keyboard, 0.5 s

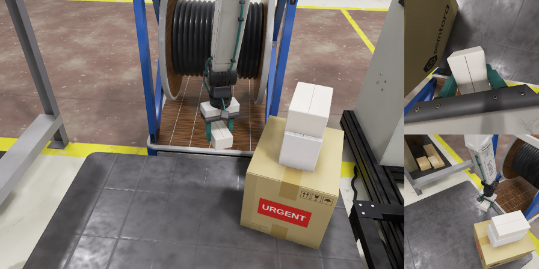R 56 655 836, 0 100 0, -95 0 -32, 60. Camera 1049, 0 62 79, 100 0 0

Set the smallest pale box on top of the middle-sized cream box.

> d45 r112 s15 e13 x3
